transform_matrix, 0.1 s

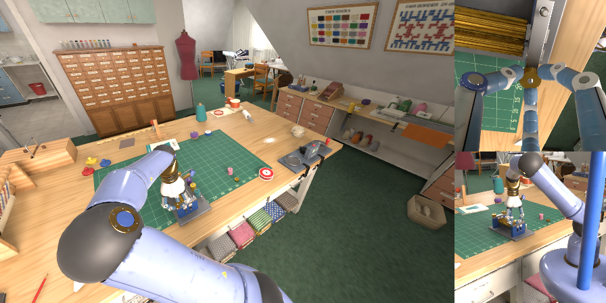R 482 58 107, 0 0 -100, -96 28 0, 21, tips 0 -17 146, 16 9 146, -17 10 146. Camera 15 106 689, 68 -42 -60, -52 -85 0
matrix: -0.283 -0.959 0.002 0.482 -0.959 0.283 -0.002 0.058 0.001 -0.003 -1.000 0.107; gripper: 0.021; thumb: 0.000 -0.017 0.146; index: 0.016 0.009 0.146; middle: -0.017 0.010 0.146

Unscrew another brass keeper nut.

matrix: -0.215 -0.977 0.002 0.482 -0.977 0.215 -0.002 0.058 0.001 -0.003 -1.000 0.108; gripper: 0.006; thumb: 0.000 -0.008 0.142; index: 0.006 0.003 0.141; middle: -0.005 0.003 0.141
